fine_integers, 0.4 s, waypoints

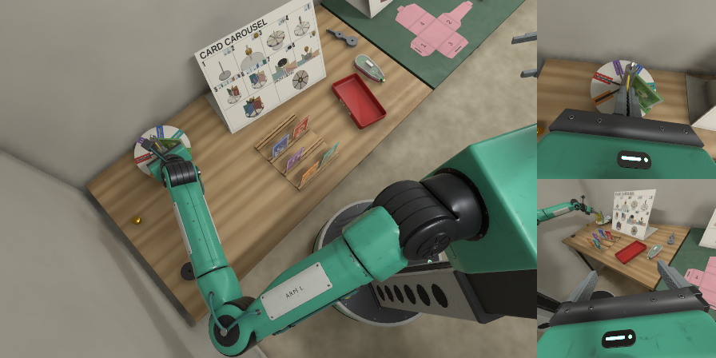R 400 -342 1037, 35 87 -35, 92 -39 -5, 110. L 513 706 891, 73 26 -63, 35 -94 1, 2. Base. Camera 45 525 1767, 31 -10 -95, -32 -95 0
40010,-34249,103740,-18071,-11579,-12084,11000,51342,70582,89126,-26721,-4802,-12661,217,0,0,0

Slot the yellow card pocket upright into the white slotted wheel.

39994,-34238,103717,-18062,-11575,-12095,11000,51603,69930,89019,-26016,-6370,-12293,0,-2,-4,-5
